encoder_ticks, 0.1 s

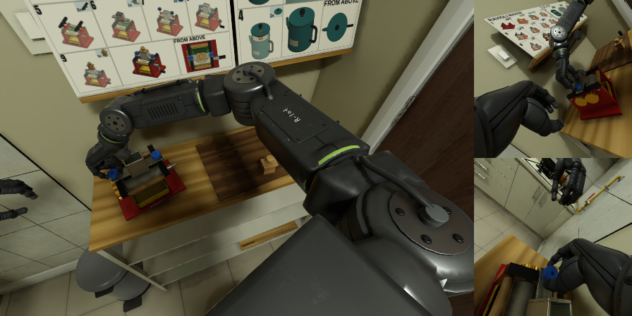R joints 88 20 -102 73 103 -41 -18, 591 20 141, 1 -1 -100, 40 92 0, 12, tips 8 21 105, 17 53 105, 6 37 61, -8 34 55, -18 33 49. L joints 76 62 -87 95 134 -30 -60, 568 184 199, 23 -39 -89, -45 77 -46, 20, tips 12 -23 104, 18 -56 105, 3 -55 105, -10 -56 102, -23 -58 92. Torso joints 741. Base. Head -38 50. Camera 115 -46 607, 51 -40 -76, -62 -79 0
3050,2270,883,2883,3215,1580,1839,12,8,21,105,17,53,105,6,37,61,-8,34,55,-18,33,49,2912,2753,1061,3130,3573,1707,1370,20,12,-23,104,18,-56,105,3,-55,105,-10,-56,102,-23,-58,92,741,0,0,2048,1615,2614

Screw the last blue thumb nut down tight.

3050,2270,883,2882,3215,1580,1839,0,16,33,102,14,44,103,6,37,61,-8,34,55,-18,33,49,2912,2753,1061,3130,3573,1707,1370,20,12,-23,104,18,-56,105,3,-55,105,-10,-57,102,-23,-59,92,741,0,0,2048,1617,2613
